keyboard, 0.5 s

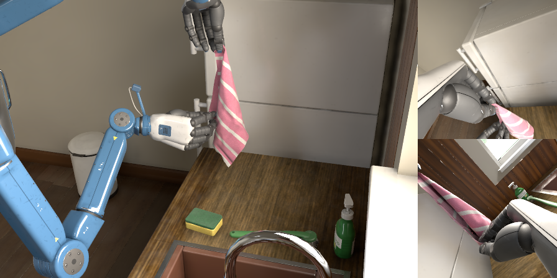R -30 780 1429, 74 18 64, 66 -1 -76, 0, tips 20 57 178, 31 73 179, 5 71 177, -18 70 173, -39 73 155. L 6 533 1415, 17 99 3, 12 1 -99, 0, tips 20 -57 178, 30 -75 179, 6 -70 179, -17 -70 173, -40 -73 155. Camera 1001, -2 52 86, 100 4 0

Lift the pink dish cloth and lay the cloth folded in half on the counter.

-
